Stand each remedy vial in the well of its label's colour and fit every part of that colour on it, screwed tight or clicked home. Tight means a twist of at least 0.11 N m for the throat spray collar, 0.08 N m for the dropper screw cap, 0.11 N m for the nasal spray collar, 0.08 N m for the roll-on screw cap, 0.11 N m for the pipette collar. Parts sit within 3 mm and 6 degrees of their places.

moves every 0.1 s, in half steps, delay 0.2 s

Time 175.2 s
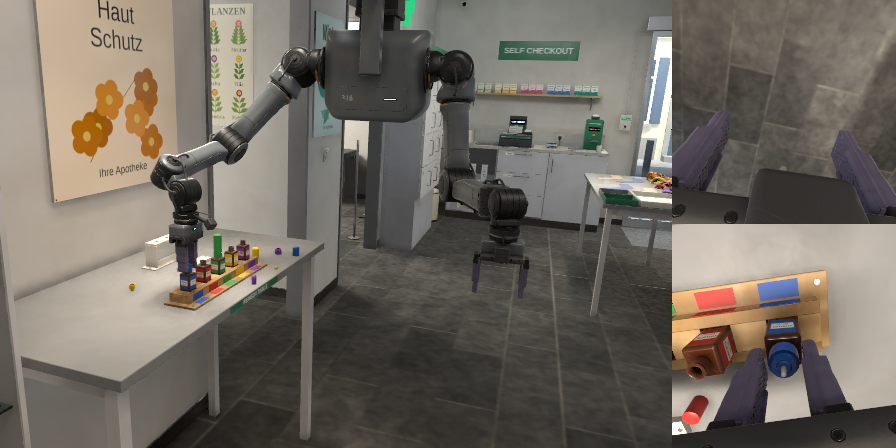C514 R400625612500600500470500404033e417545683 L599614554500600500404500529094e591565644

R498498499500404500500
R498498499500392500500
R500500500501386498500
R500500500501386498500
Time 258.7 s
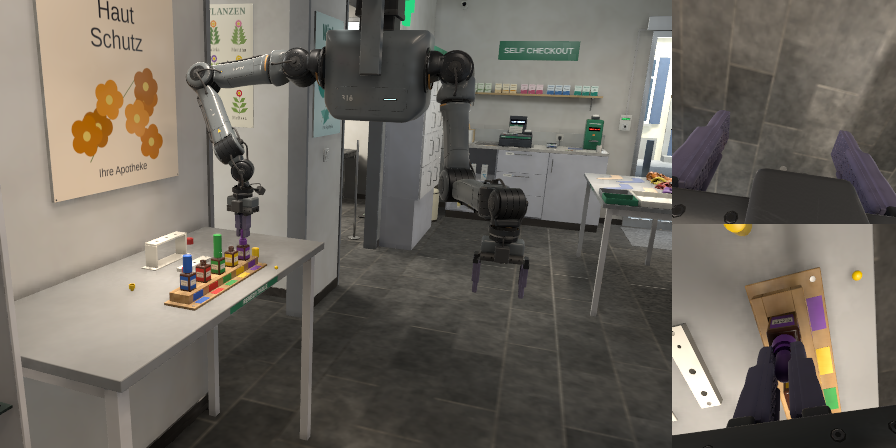C514 R427620685500600500592500461014e389496724 L599614554500600500404500529094e591565644

R500506500
R500502500500500500514
R501502498500500500511
hold
hold
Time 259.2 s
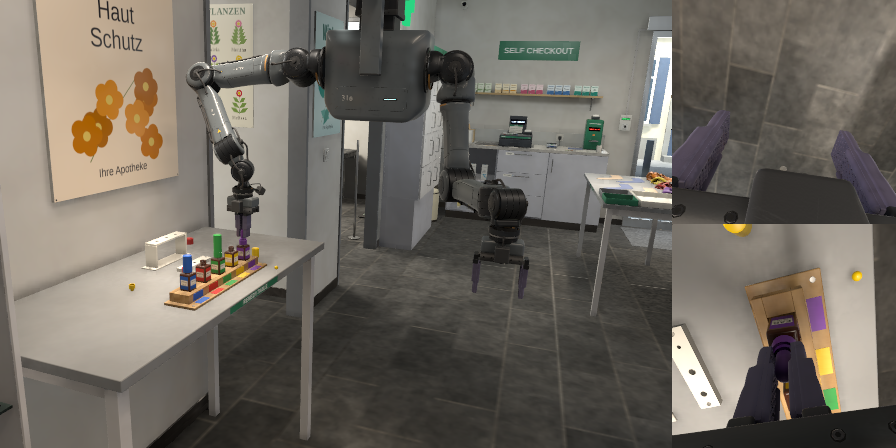C514 R427620685500600500592500461014e389496724 L599615554500600500404500529094e591565644

R500498500
R499488502500500500503
R499476502
R498462499500498500500
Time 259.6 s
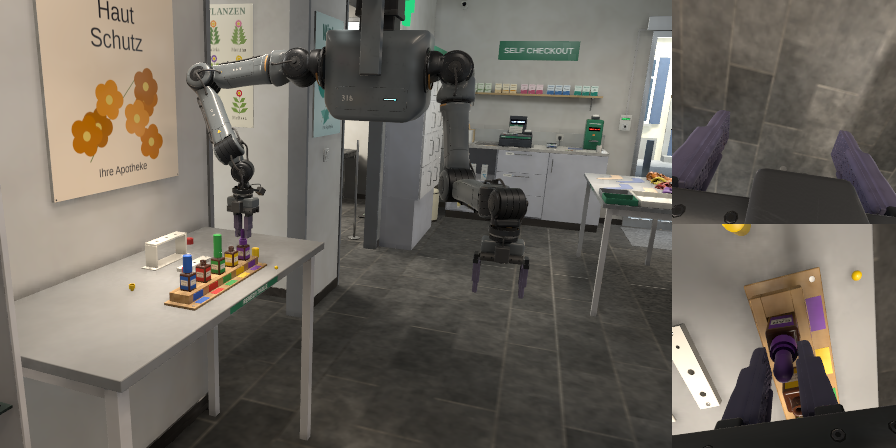C514 R427620685500600500592500461025e389496723 L599614554500600500404500529094e591565644

R493454504500496500500
R475464516498494501500
R452482528496492501500
R435500539493488502500
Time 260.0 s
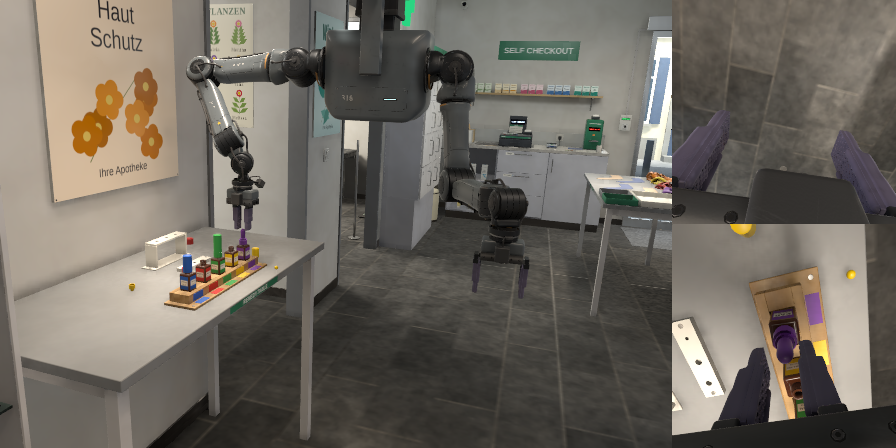C514 R426613686500600500593500462028e388489725 L599614554500600500404500529094e591565644

R422514546493484502500
R417520551493484502500
R415520550491484502500
R415518550491482502500
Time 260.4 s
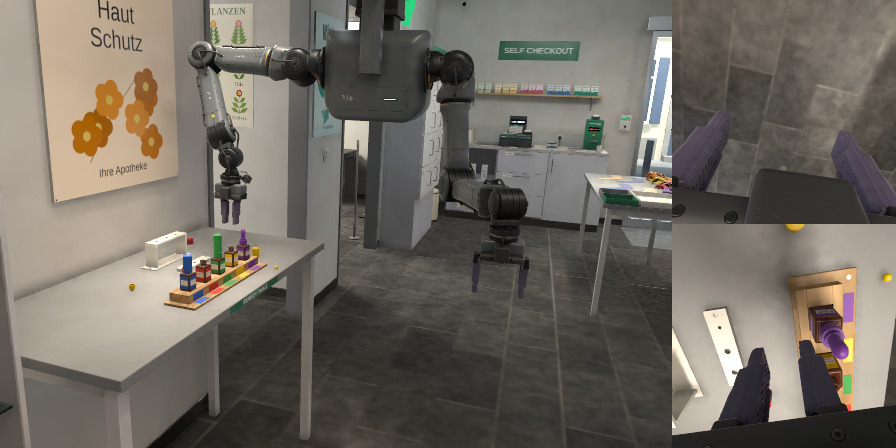C514 R413612694499600495596500471028e390477729 L599614554500600500404500529094e591565644

R415520550491482502500
R414520552491484502500
R417520551491484502500
R417520551491484502500
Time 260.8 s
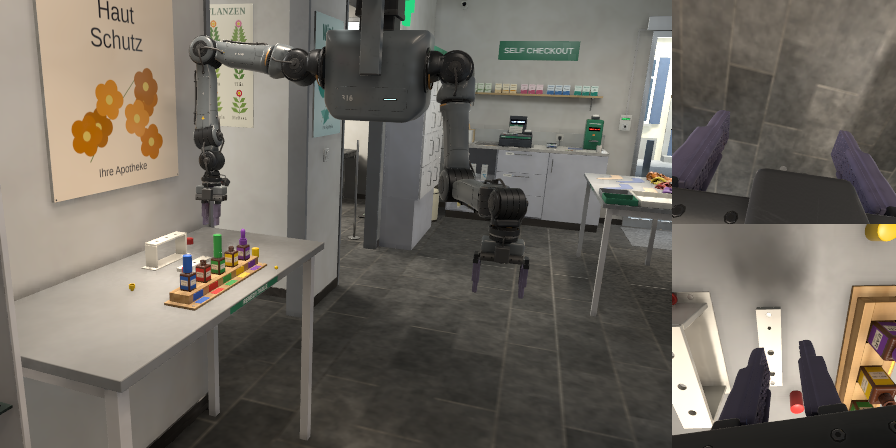C514 R391617706499599488599500485028e390474730 L599614554500600500404500529094e591565644

R417520551491484502500
R419522550494486500500
R424526547494490500500
R442532535496494501500
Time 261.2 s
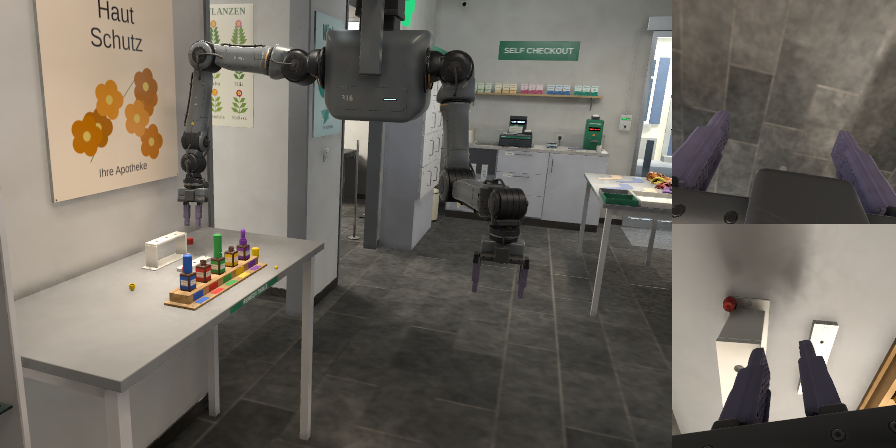C514 R373621718500598482600500498028e390480730 L599614554500600500404500529094e591565644

R462538524
R480544511
R494544505
R500536500
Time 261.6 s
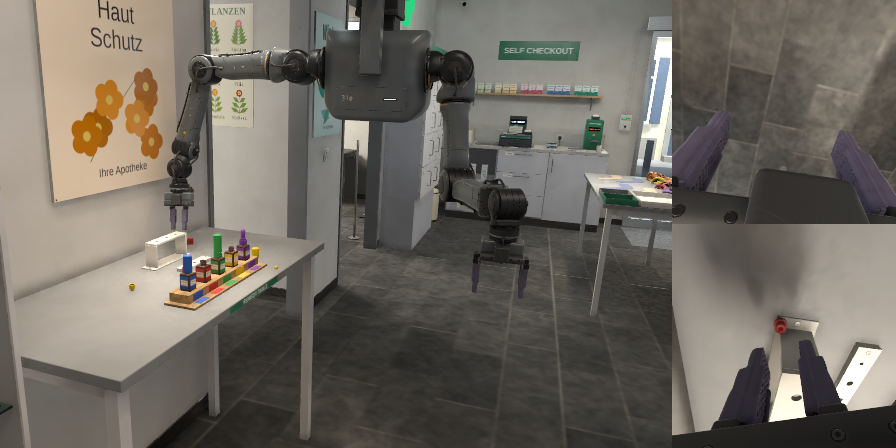C514 R361629725501598479600499502028e390492729 L599614554500600500404500529094e591565644

R500526500
R500514500
hold
hold
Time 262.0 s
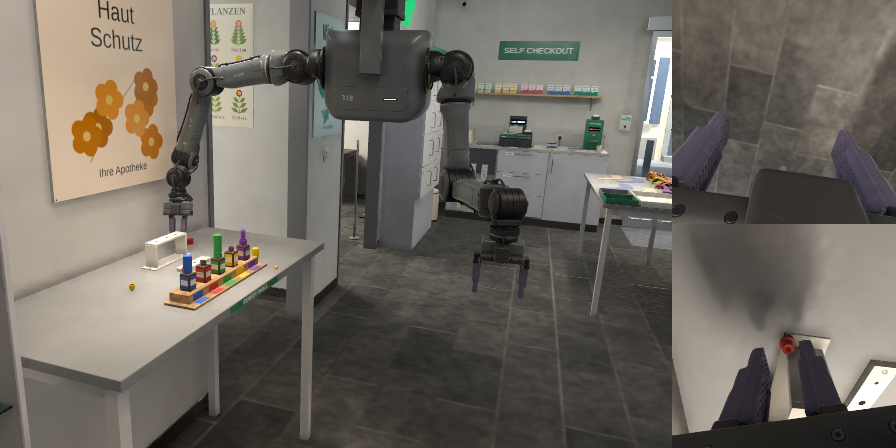C514 R361636725501598479600499502028e390498729 L599614554500600500404500529094e591565644

hold
R501508498500500500503
R504518495
R504528493
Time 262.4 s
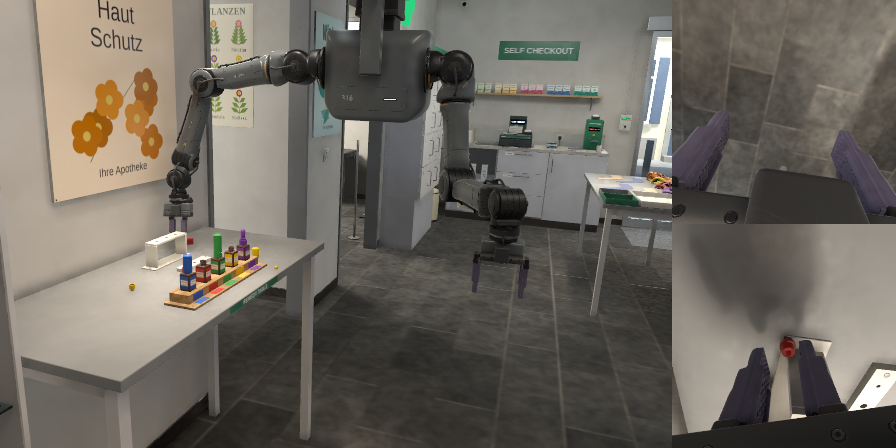C514 R361637725501598479600500502028e390498729 L599614554500600500404500529094e591565644

R502532492
R502526494500500500503
R501516496500500500495
hold
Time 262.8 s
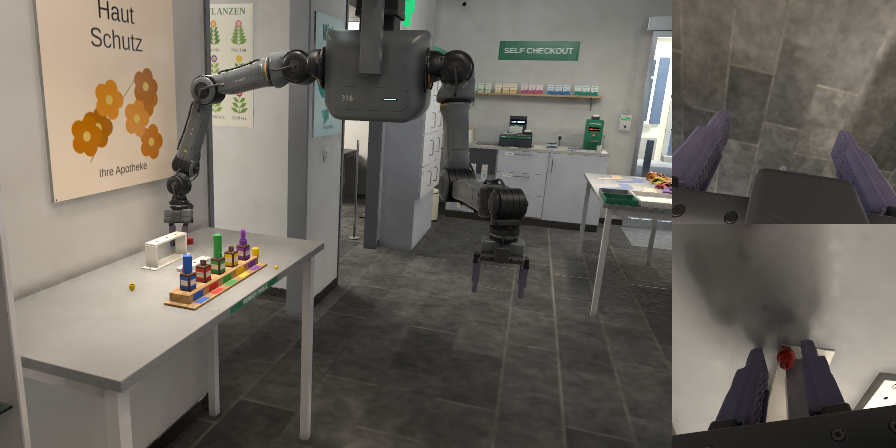C514 R362643723501598479600499502031e392505728 L599614554500600500404500529094e591565644

R500502500
R500500500499500502474
R500500500
hold
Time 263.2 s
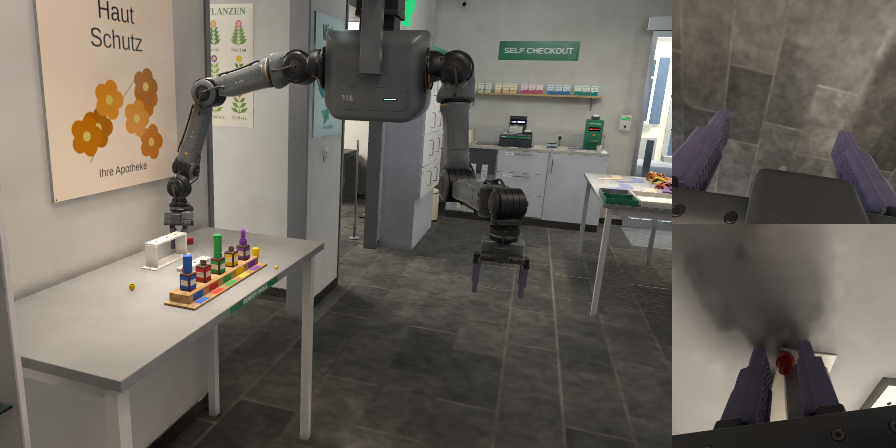C514 R362644723500598479600500502013e392506728 L599614554500600500404500529094e591565644

hold
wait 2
R499490504
R500478508
R499474510
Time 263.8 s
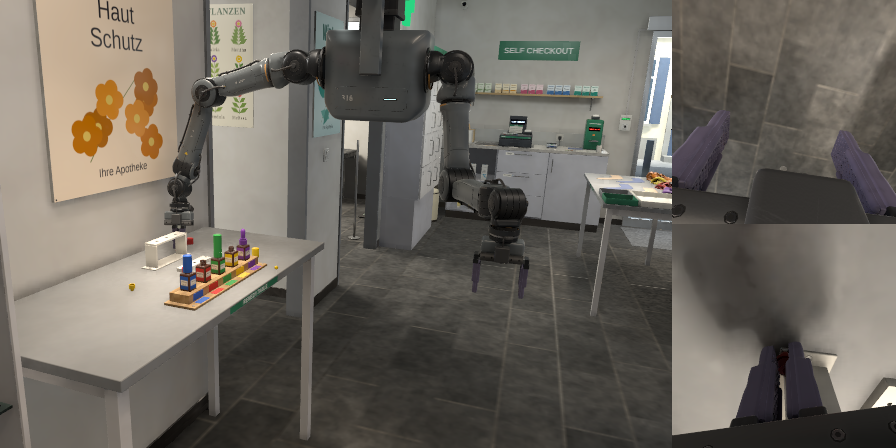C514 R362644723500598479600500502011e392506728 L599614554500600500404500529094e591565644

R499476510
R500476506501500498500
R499472502
R498458499
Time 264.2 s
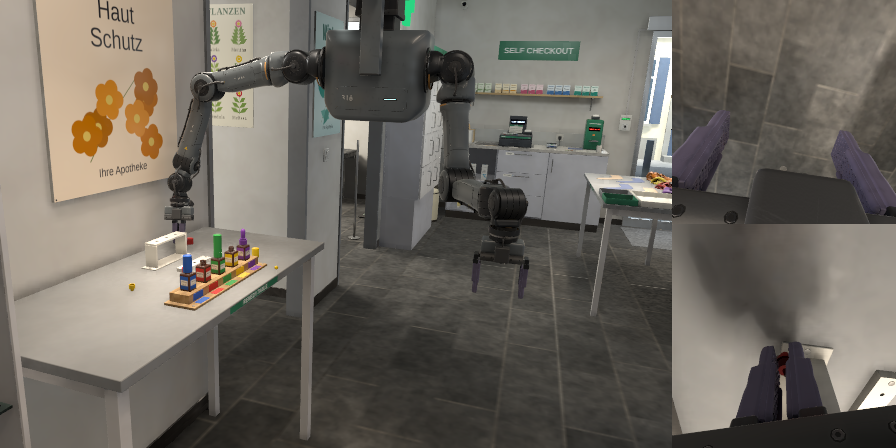C514 R362639725500598479600500502011e391500729 L599614554500600500404500529094e591565644

R500442500
R501436496
R506440487
R519454462
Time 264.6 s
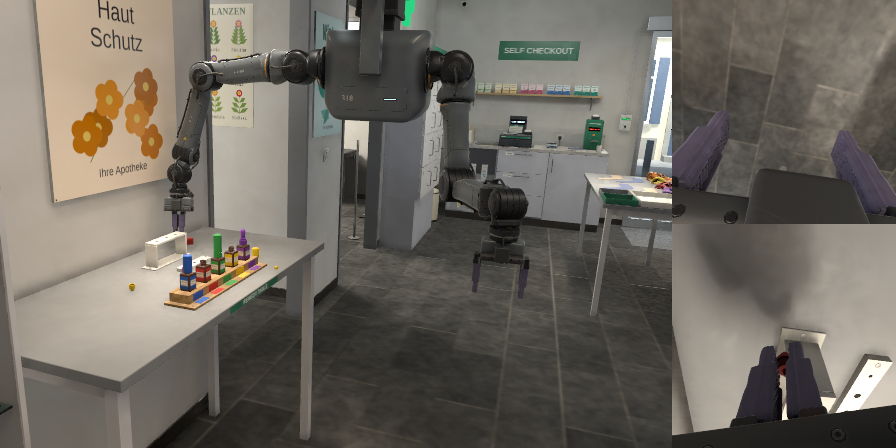C514 R362630725500598479600500501011e390490729 L599614554500600500404500529094e591565644

R531470436e504458507
R539486415
R545494409
R546496407
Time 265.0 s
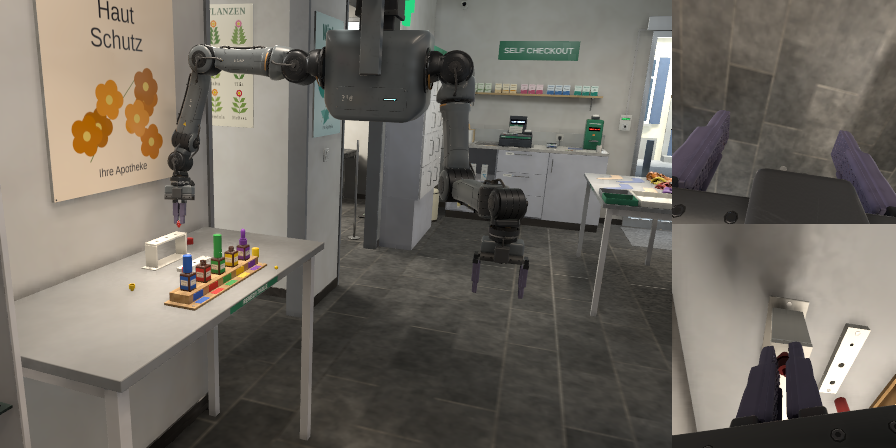C514 R367619715500598479600500501011e390477730 L599615554500600500404500529094e591565644

R544496405
R547498403
R547498403
R547496403
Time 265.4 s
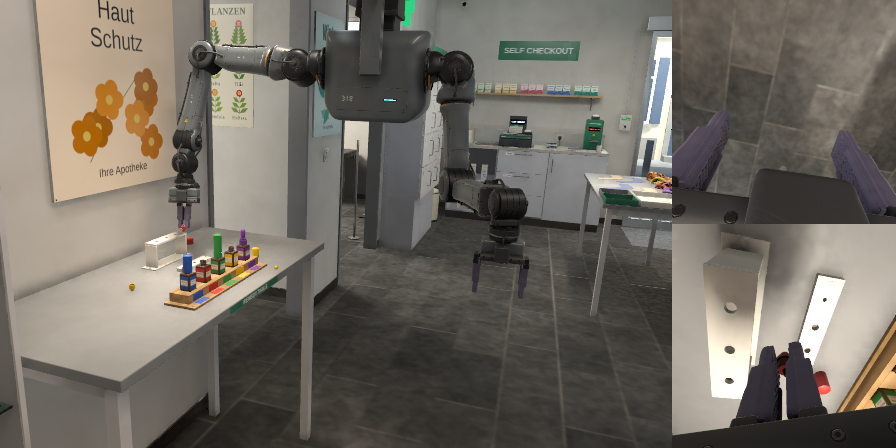C514 R377618694501598479600500502011e390478729 L599614554500600500404500529094e591565644

R546496405
R546498405
R547498403
R547498403
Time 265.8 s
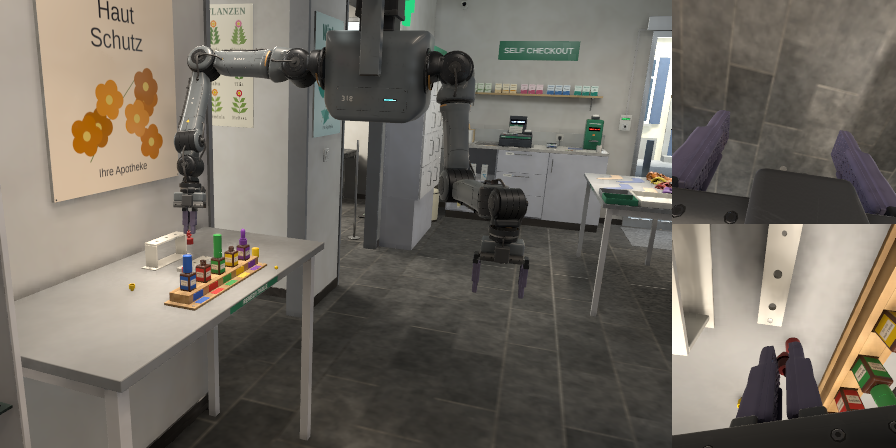C514 R386617675501598479600500502011e389483727 L599614554500600500404500529094e591565644

R546496405
R546496405
R544498405
R539502414499500502500
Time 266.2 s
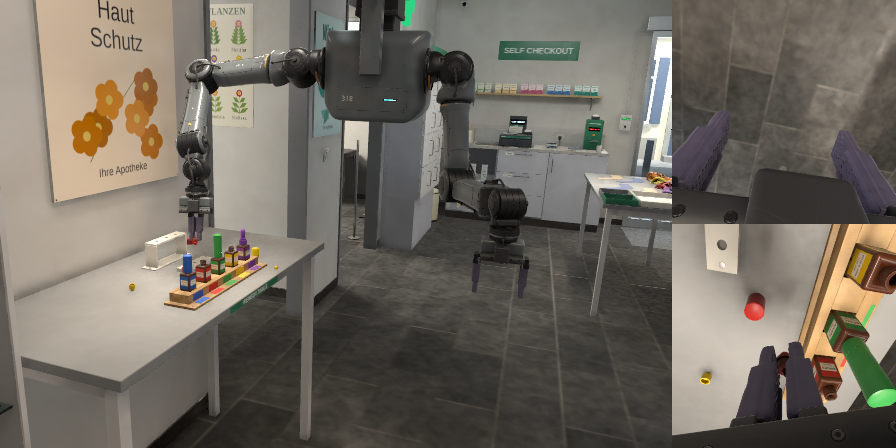C514 R396617654501598479600500502011e388495721 L599614554500600500404500529094e591565644

R536506427
R525510451
R512514474e505518474
R505510491
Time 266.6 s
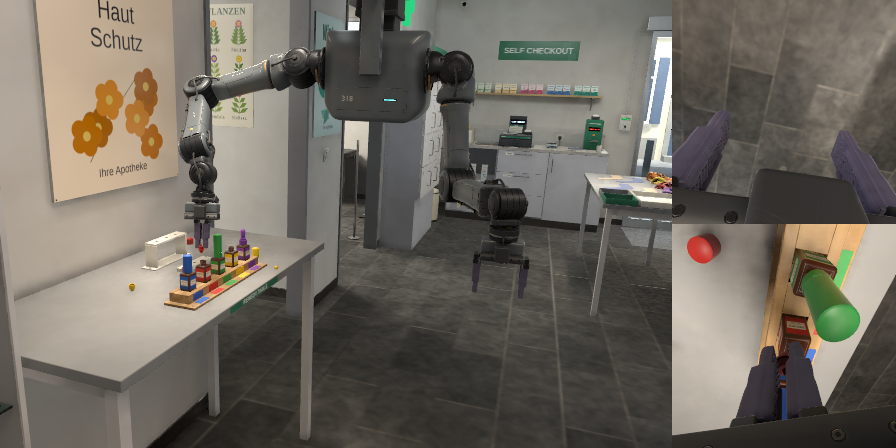C514 R406617634500598479600500502011e390510709 L599614554500600500404500529094e591565644

hold
hold
hold
hold
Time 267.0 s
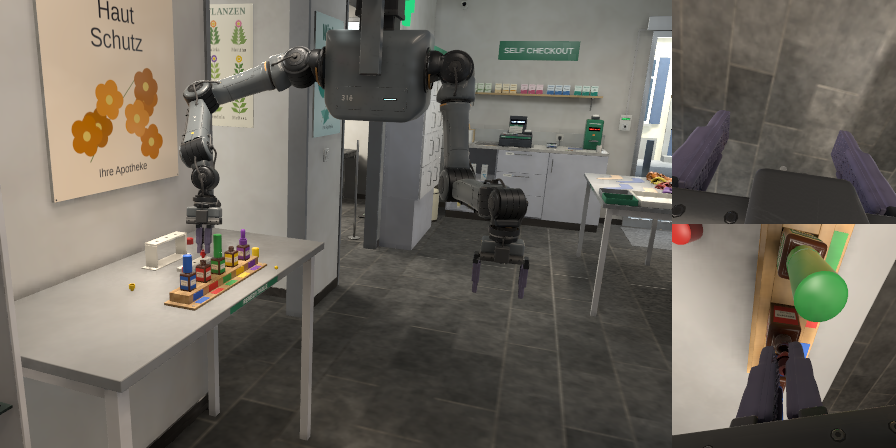C514 R407619632500598479600500502011e390510707 L599615554500600500404500529094e591565644

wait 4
R498502499
R498504499
R500508500
R500512500
R498516499
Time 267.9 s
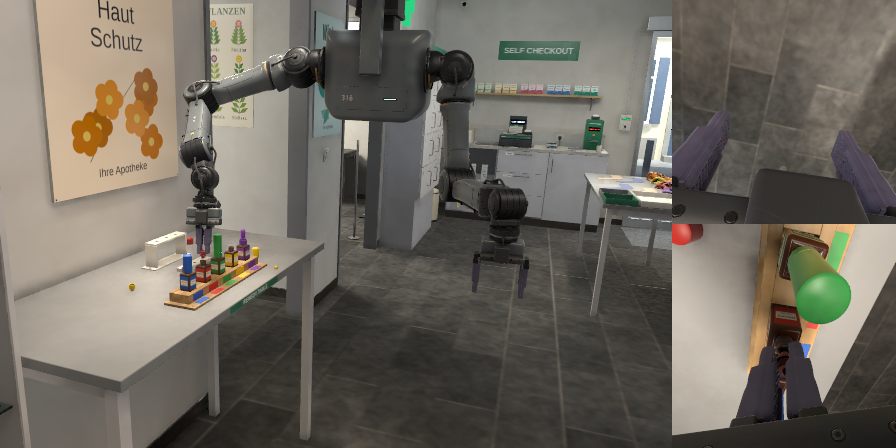C514 R406619632500598479600500502011e390511707 L599614554500600500404500529094e591565644

R498518499
R500516500
R500514500
hold
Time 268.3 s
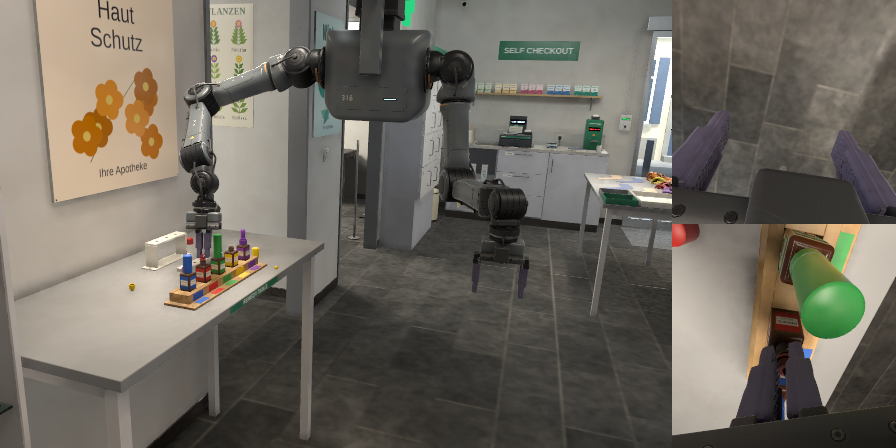C514 R406623631500598479600500502011e391513707 L599614554500600500404500529094e591565644

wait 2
R499506502
R499502502502500501515
R500502500502500501512
R500502500
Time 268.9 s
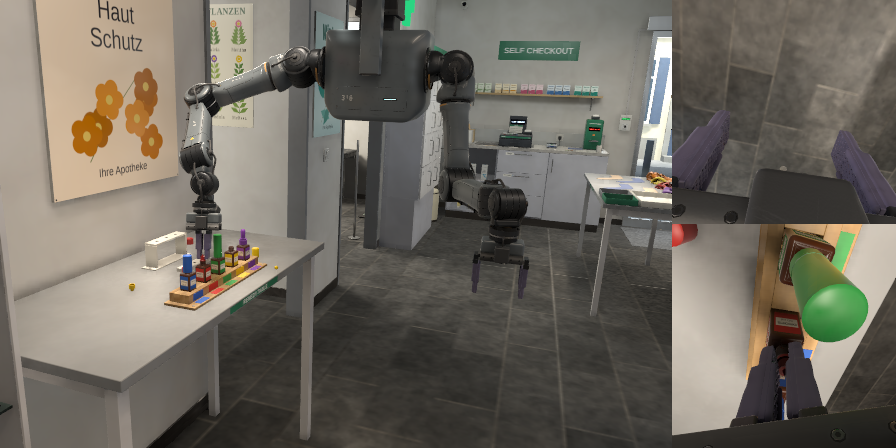C514 R406623631500598479600500502011e391513707 L599615554500600500404500529094e591565644

hold
R502498501500500500514
R500488500
R500476500500498500500
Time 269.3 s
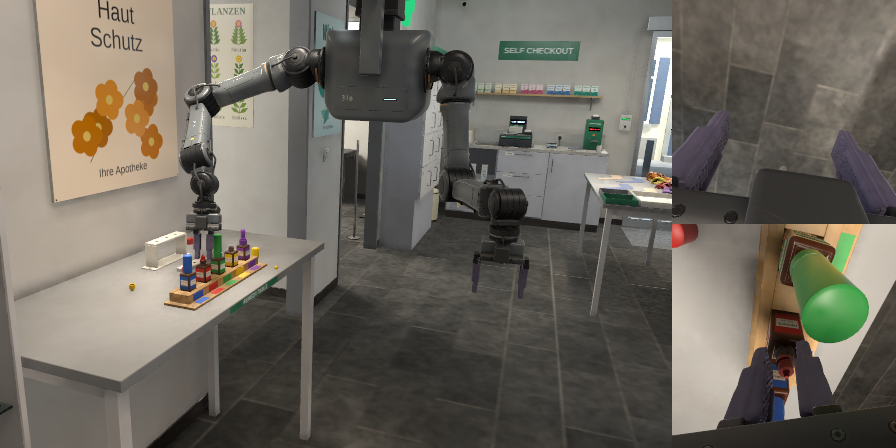C514 R406623631500598479600500502023e391513706 L599614554500600500404500529094e591565644

R500456500500490500500
R500442500502480501500
R496446505504468501500
R492464512506454500500
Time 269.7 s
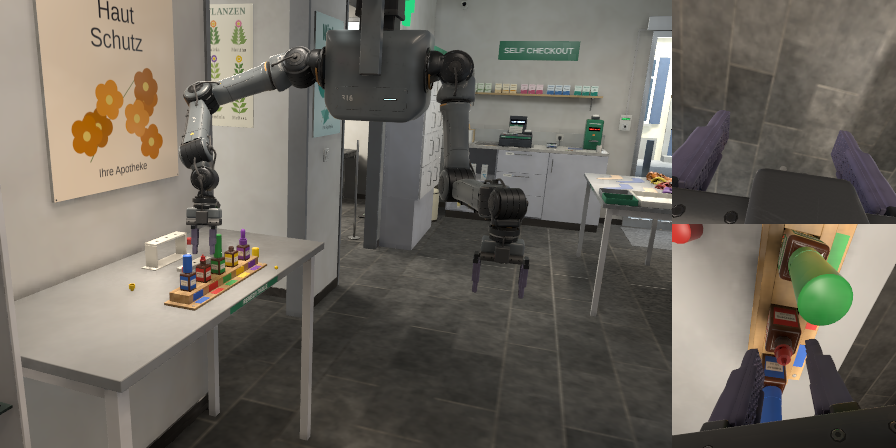C514 R407618632501598479600500505040e390510708 L599614554500600500404500529094e591565644

R482492526508438502500
R472518540507426504500
R468534545509416505500
R466540544509410507500
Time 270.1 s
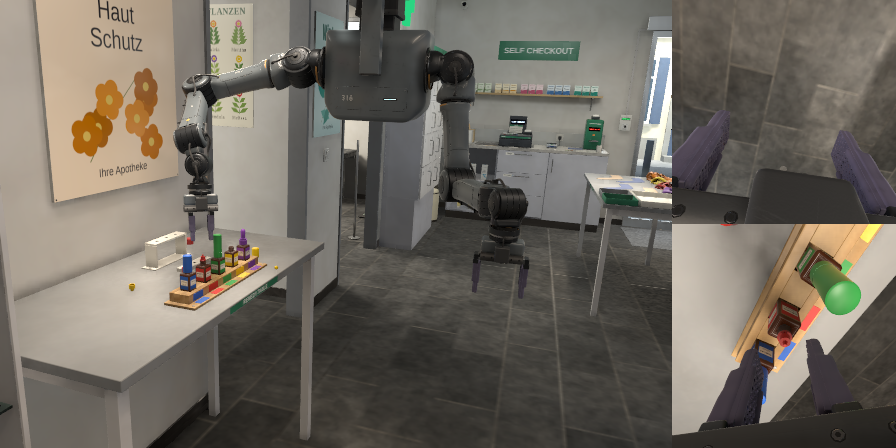C514 R403611636507599486589501546040e388505709 L599614554500600500404500529094e591565644

R464542544506408508500
R463544548505408510500
R463544543504406509500
R463544541501408511500
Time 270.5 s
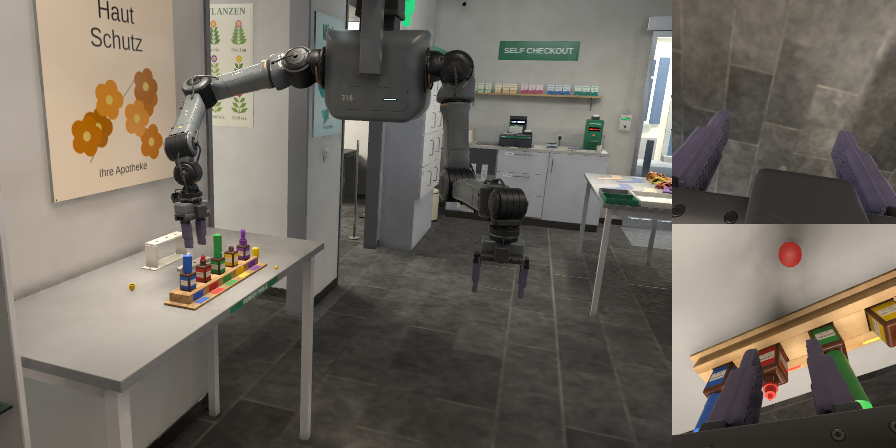C514 R396620646508600496540500592040e389507708 L599614554500600500404500529094e591565644

R464546539499418510500
R468546539500434508500
R478536525499460504500
R490524512499484502500
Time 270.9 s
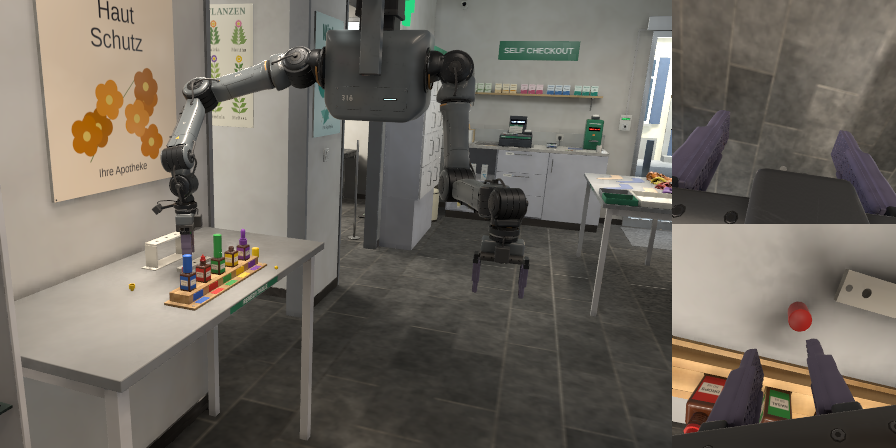C514 R388630655501600501476500597040e390509708 L599614554500600500404500529094e591565644

R496512505e500500494
R500504500
hold
hold
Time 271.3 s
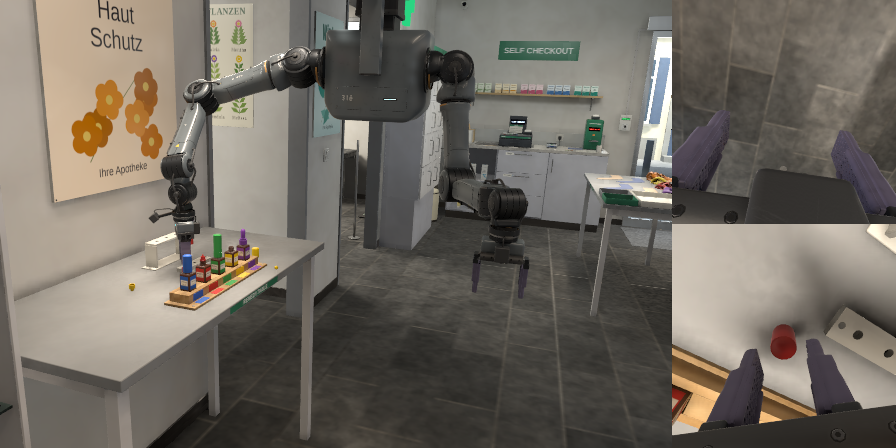C514 R386634658500600501464500593040e390510708 L599614554500600500404500529094e591565644

R500502500500492500500
R500504500500482500500
R500504500500472500500
R500504500500464500500
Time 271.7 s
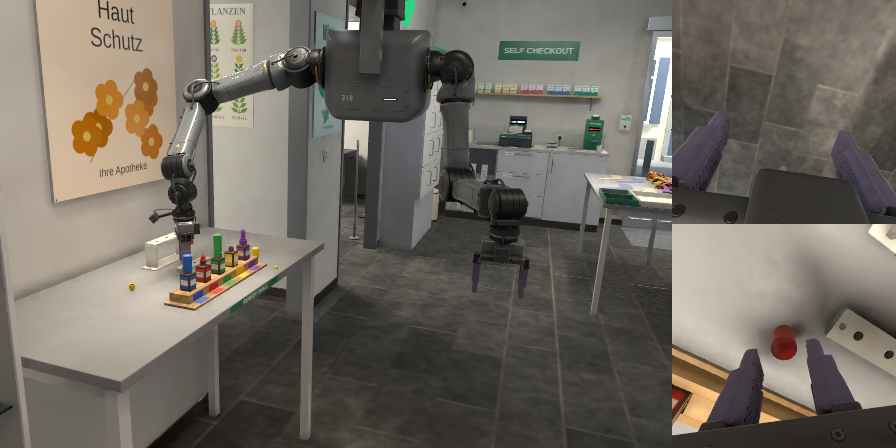C514 R386635658500600500460500592040e390510707 L599614554500600500404500529094e591565644

R500504500500460500500
R500502500500462500500
R500502500500464500500
R500502500500464500500
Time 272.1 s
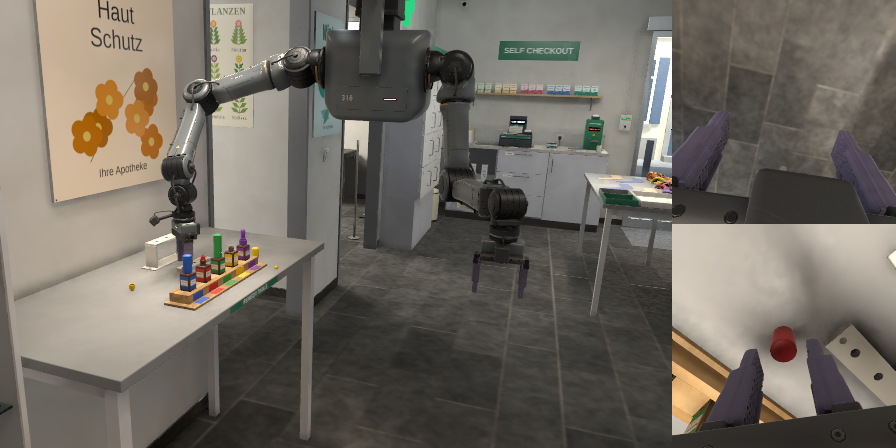C514 R386636658500600500437500578040e390510707 L599614554500600500404500529094e591565644

R500502500500464500500
R500504500500464500500
R500504500500462500500
R500502500500462500500
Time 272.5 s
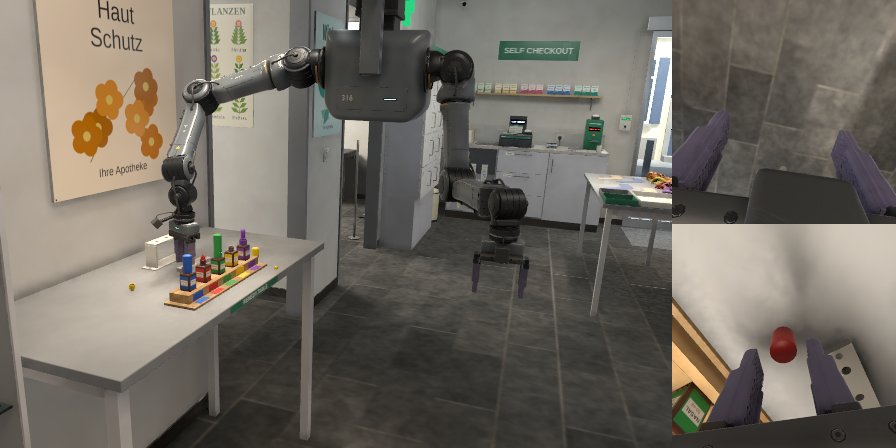C514 R386636658500600500420500560040e390510706 L599614554500600500404500529094e591565644

R500502500498464499500
R500504500498464499500
R500504500500464500500
R501502498500462500500
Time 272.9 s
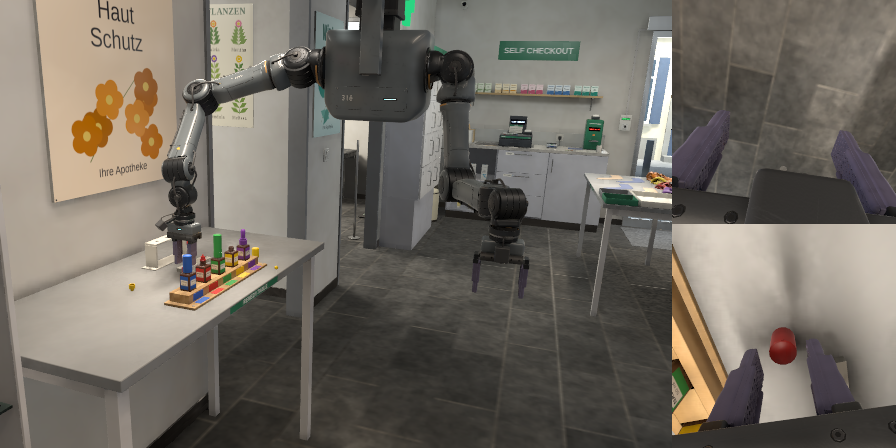C514 R386637658500600500405500532040e390510706 L599614554500600500404500529094e591565644

R500504500500464500500
R499510502500468500500
R500526500500480500500
R501538498
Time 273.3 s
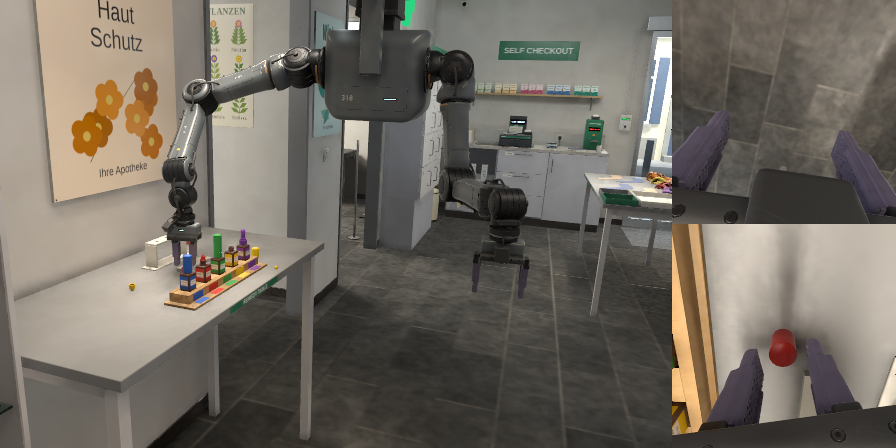C514 R386638658500600500400500507040e390510705 L599614554500600500404500529094e591565644

R502534499
R500522500
hold
R500502500
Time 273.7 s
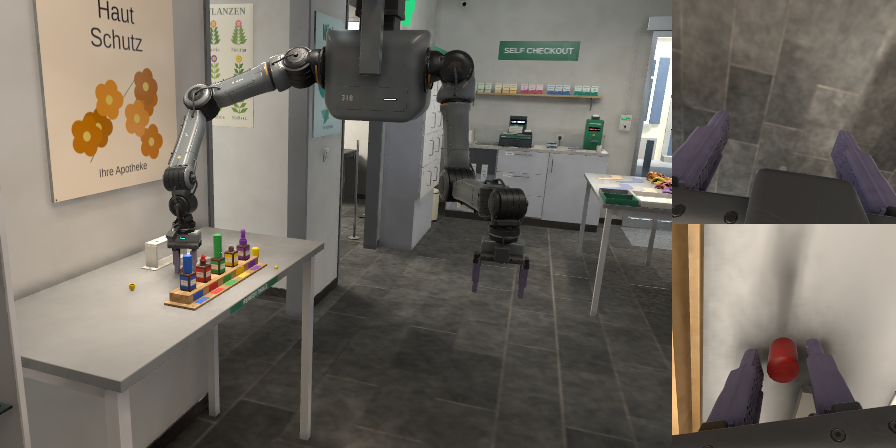C514 R386644657500600500400500498040e392514702 L599614554500600500404500529094e591565644

R502500501500500500460
hold
hold
hold
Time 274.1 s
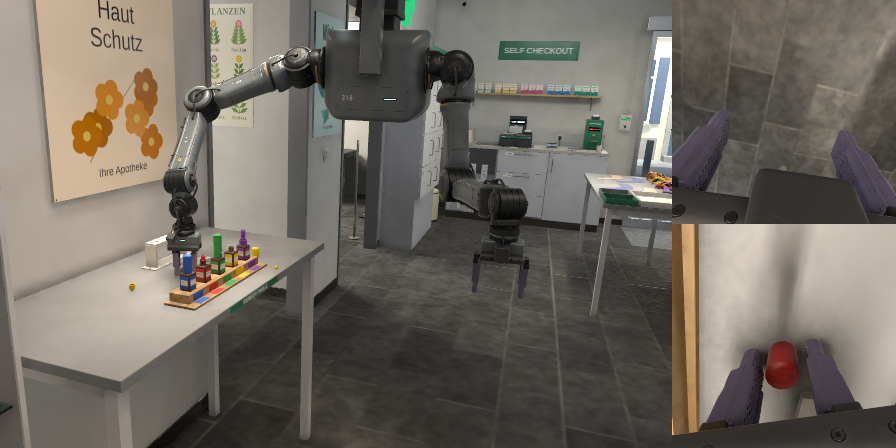C514 R386645657500600500400500498040e392515702 L599614554500600500404500529094e591565644

hold
hold
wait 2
R501490498500498500500
R504476493500492500500
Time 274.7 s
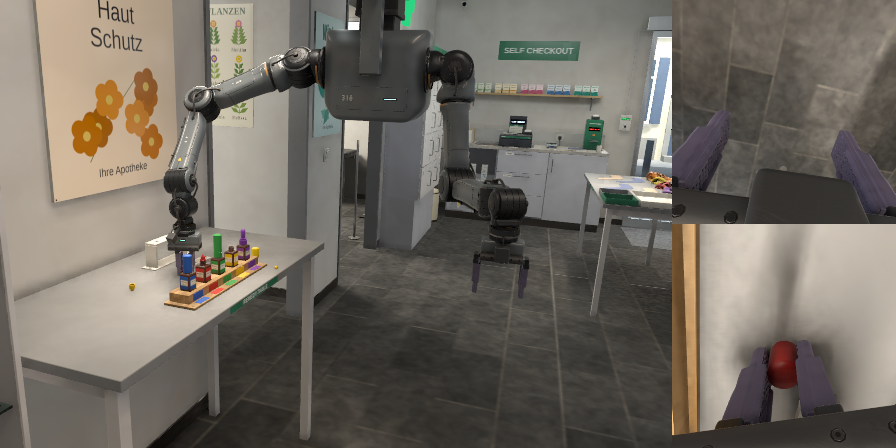C514 R386645657500600500400500498025e392515702 L599614554500600500404500529094e591565644

R511454482500474500500
R518438472500450500500
R528430462502428501500
R536428454502412501500
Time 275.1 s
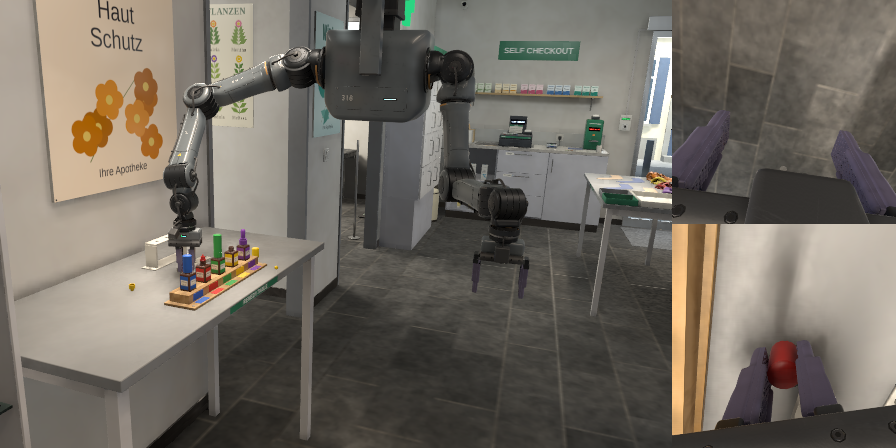C514 R388638655500600499401500484025e390510703 L599614554500600500404500529094e591565644

R543432446501406498500
R543438444502406499500e496482470
R547444439502406501500e499488460
R545452438500412500500e502492457
